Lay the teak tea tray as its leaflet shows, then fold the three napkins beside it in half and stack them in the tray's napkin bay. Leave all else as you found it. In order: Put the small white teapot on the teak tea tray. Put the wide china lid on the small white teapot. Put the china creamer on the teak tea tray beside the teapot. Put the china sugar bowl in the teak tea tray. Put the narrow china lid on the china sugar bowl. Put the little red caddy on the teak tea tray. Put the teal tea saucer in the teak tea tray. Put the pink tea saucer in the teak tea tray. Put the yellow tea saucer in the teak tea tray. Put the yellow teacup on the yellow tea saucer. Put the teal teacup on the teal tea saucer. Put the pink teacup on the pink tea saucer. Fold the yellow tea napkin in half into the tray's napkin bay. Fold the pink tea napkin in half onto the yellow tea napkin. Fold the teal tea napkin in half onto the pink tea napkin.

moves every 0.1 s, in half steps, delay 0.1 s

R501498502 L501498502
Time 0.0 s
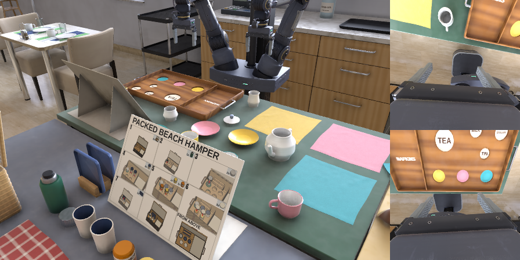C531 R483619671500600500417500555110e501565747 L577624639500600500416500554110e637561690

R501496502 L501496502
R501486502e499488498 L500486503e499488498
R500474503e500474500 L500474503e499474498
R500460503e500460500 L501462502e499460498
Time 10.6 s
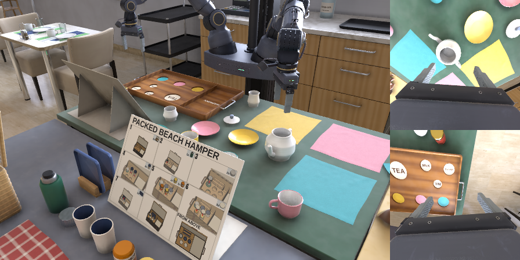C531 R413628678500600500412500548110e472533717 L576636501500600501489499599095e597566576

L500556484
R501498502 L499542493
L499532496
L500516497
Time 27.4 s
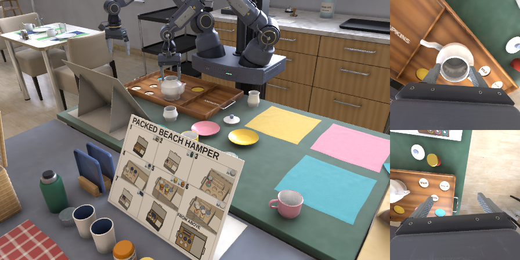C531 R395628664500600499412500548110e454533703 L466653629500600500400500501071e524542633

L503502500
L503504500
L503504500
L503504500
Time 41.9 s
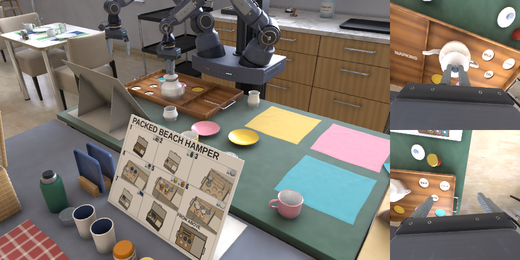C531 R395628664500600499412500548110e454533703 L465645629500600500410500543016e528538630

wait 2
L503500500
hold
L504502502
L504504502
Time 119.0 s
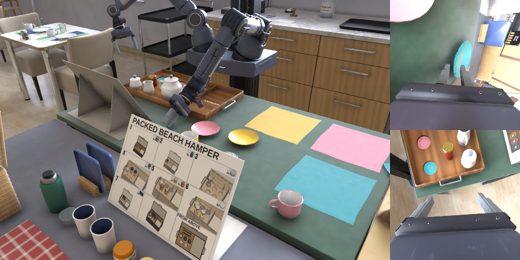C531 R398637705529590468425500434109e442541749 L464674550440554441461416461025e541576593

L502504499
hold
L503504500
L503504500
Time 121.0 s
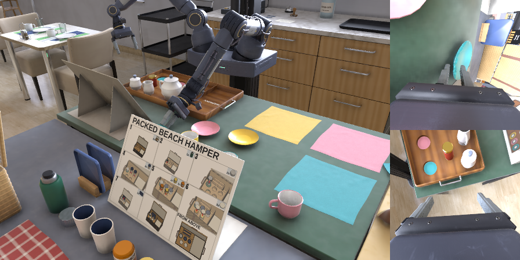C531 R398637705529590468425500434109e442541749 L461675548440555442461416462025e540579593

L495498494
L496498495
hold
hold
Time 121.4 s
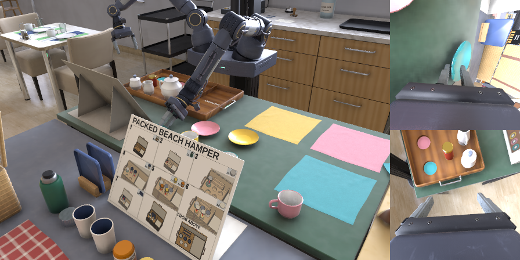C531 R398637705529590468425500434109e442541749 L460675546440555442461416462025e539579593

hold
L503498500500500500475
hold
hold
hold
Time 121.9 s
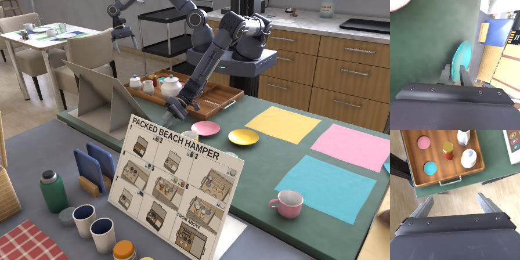C531 R398637705529590468425500434109e442541749 L460675546440555442461416462008e539579593

hold
L504502502500500500500
hold
hold
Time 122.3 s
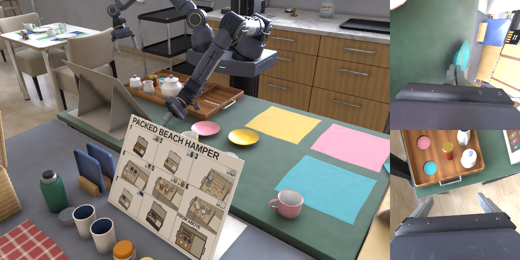C531 R398637705529590468425500434109e442541749 L460674546439553441462415463004e539579593

hold
L504500502
L505496503
L507488505
L507484505
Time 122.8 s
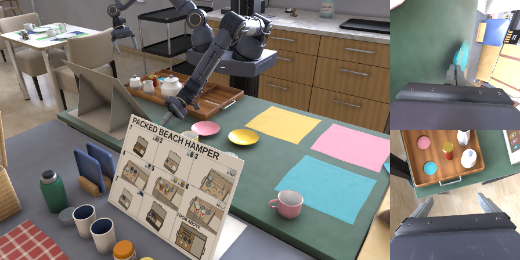C531 R398637705529590468425500434109e442541749 L460673547439553441462415463003e540578593

L505476503
L504468502
L506468501
L505474503
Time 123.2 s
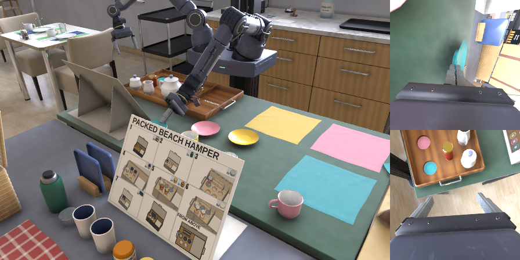C531 R398637705529590468425500434109e442541749 L460669547440555442461416462003e540572594

L504480502
L503486500
L503492500
hold
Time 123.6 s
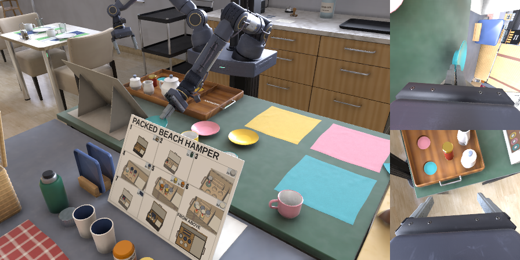C531 R398637705529590468425500434109e442541749 L461665547440555442461416462003e541570595

hold
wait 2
L505488503
L511478507498500501500
L517464512
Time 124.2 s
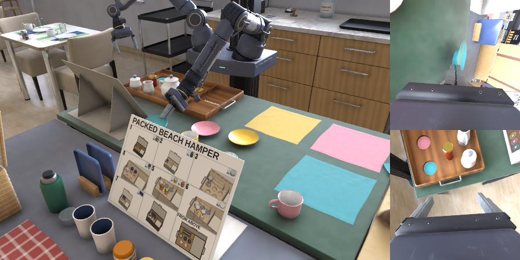C531 R398637705529590468425500434109e442541749 L462663548440554441461416462003e542568595

L520456515498502501500
L525444518497502503500
L530440522498504504500
L536440525498504504500
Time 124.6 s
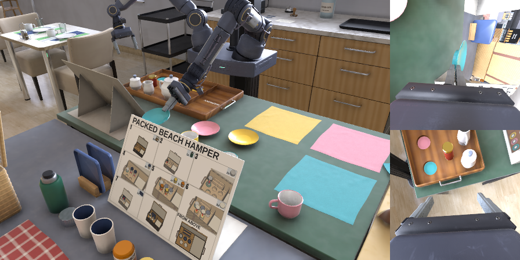C531 R398637705529590468425500434109e442541749 L465655551439553441461415464003e548559597

L540446530497504503500
L543456534497510503500
L544466539498518504500
L551476544500524503500
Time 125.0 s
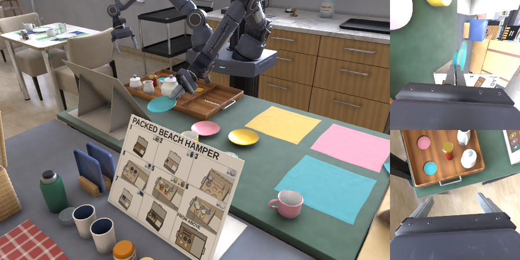C531 R398637705529590468425500434109e442541749 L474644559433551446461414468003e559550598

L555484548500524503500
L556488550500524503500
L557490552498526504500
L560490552497526503500
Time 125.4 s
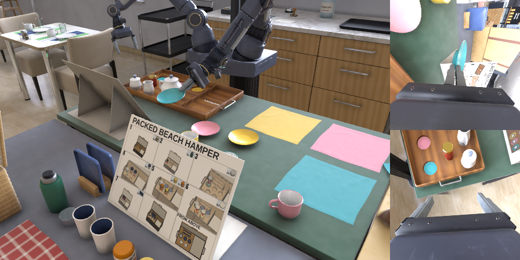C531 R398637705529590468425500434109e442541749 L486641569424549458457413476003e576549596

L560492552498526501500
L558490553500526503500e580502507
L556492553500526503500
L551494554500526503500
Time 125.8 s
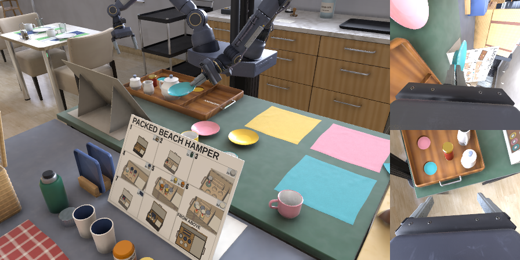C531 R398637705529590468425500434109e442541749 L496640578418548470455412484003e593548598

L546496553498526504500
L537498555500526503500
L527500555500526503500
L517502556501526502500
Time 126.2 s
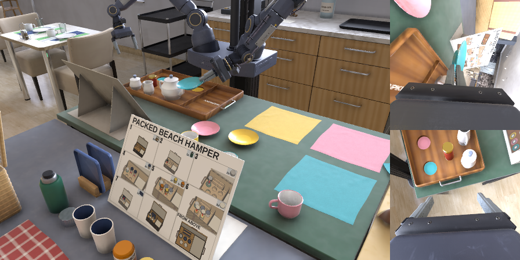C531 R398637705529590468425500434109e442541749 L505639589413547486454412493003e607552600

L511504555501528502500
L508506558500528500500
L507508556498528501500
L505508557500528503500
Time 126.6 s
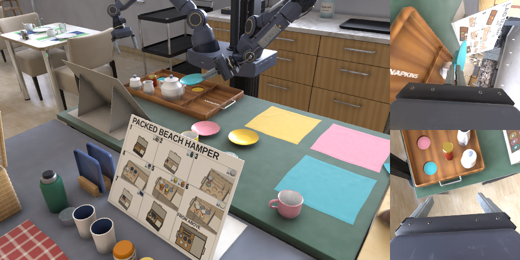C531 R398637705529590468425500434109e442541749 L507641602412547505453412503003e612556599

L505508557501528502500
L505506557500528500500
L507506559500528500500
L507506559500528500500
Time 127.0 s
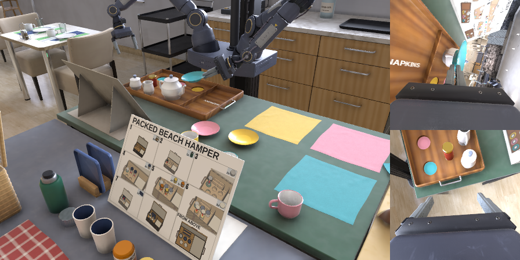C531 R398637705529590468425500434109e442541749 L508642614414546522455411512003e607554598

L508506558501528502500
L508506558501528502500
L508506558501528502500e476504489
L507506559498528501500e474506487
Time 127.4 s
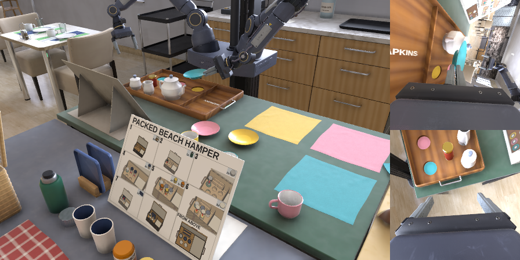C531 R398637705529590468425500434109e442541749 L509644624419546537458411519003e601554596

L504506556498528501500e471508487
L498508555500526500500e462510485
L490508554500524500500e458514483
L478508556501516502500
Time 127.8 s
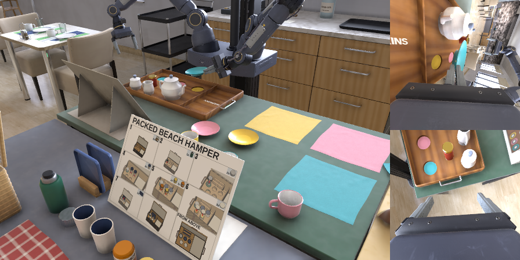C531 R398637705529590468425500434109e442541749 L509646636428546552463411527003e594556593

L469508554
L460508553
L455508549
L449508552e481590464
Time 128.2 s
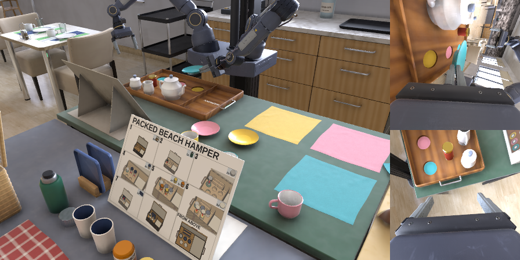C531 R398637705529590468425500434109e442541749 L500648648430545556465411528003e589566587

L446510551e485616463
L446510551
L448508550
L448508550
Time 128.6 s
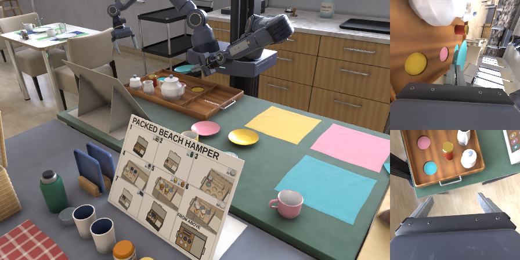C531 R398637705529590468425500434109e442541749 L490650657431545556464411528003e585593580

L445508550e453636505
L445508552e440614512
L445508552e431594520
L448510550e430580525
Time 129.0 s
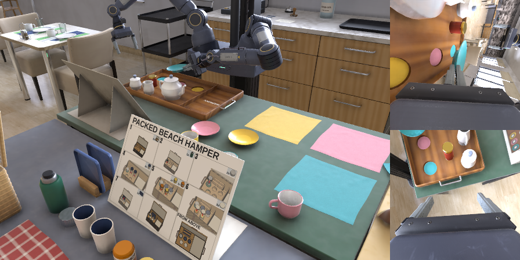C531 R398637705529590468425500434109e442541749 L478652668430545556464411528003e573617582

L448510550e429568529
L448508553e427558534
L449508552e429548537
L449508552e431542538
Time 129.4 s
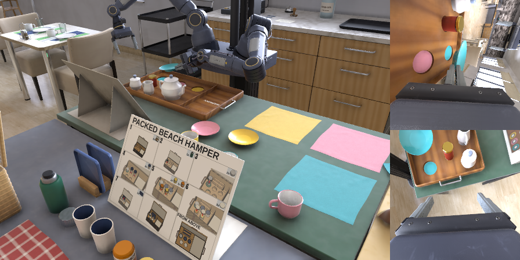C531 R398637705529590468425500434109e442541749 L467655678430545556464411528003e558630589

L449512549e433534539
L459520541e446520531
L470532532e458510524
L484540518e480512516
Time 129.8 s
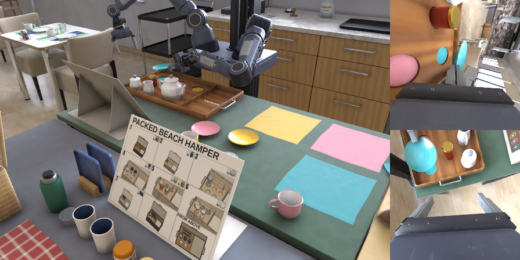C531 R398637705529590468425500434109e442541749 L456660689430545555464411528003e546635596

L495542507
L502536499
L504528499
L503514500
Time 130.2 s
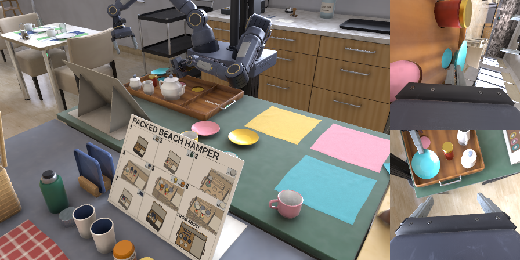C531 R398637705529590468425500434109e442541749 L455667689430545556465411528003e547639598

hold
hold
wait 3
L503500500
L503502500
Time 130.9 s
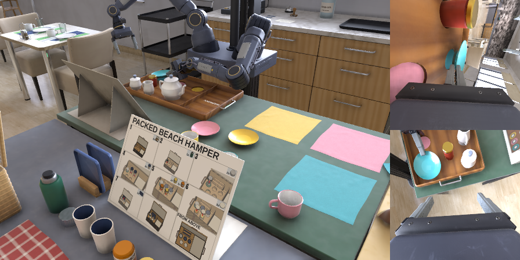C531 R398637705529590468425500434109e442541749 L455668689430545556465411528003e547639598

L503504500
L503504500
L503504500
L502504499
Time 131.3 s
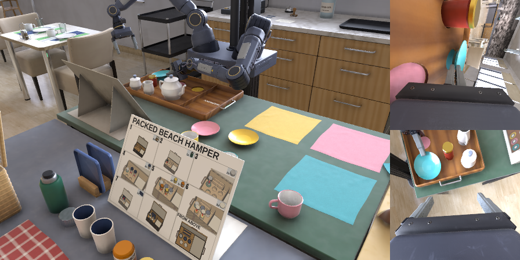C531 R398637705529590468425500434109e442541749 L455670689430545556464411528003e548640598

L502504499
L503504500
L503504500
L503504500
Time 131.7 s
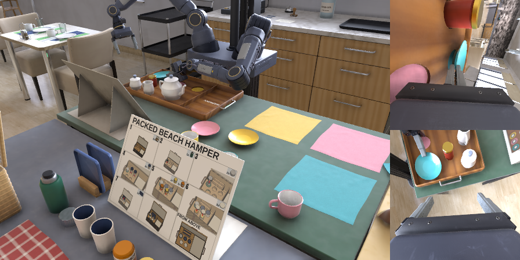C531 R398637705529590468425500434109e442541749 L455671689430545556464411528003e548641598

L503504500
L503504500
L503506500
hold
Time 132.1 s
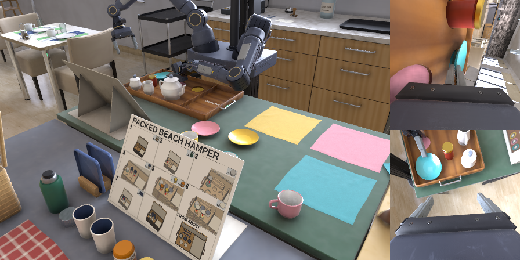C531 R398637705529590468425500434109e442541749 L455672689430545556465411528003e548641599

L503496500
hold
hold
hold
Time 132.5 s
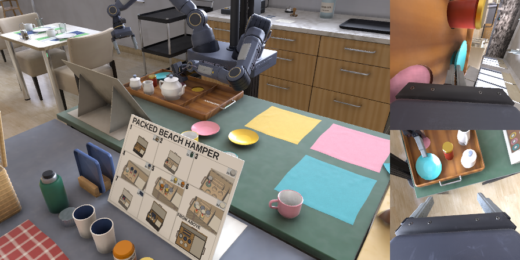C531 R398637705529590468425500434109e442541749 L455672689430545556464411528003e548641599

hold
hold
hold
L501498502
hold
hold
hold
L503498500500500500514
L503498500500500500506
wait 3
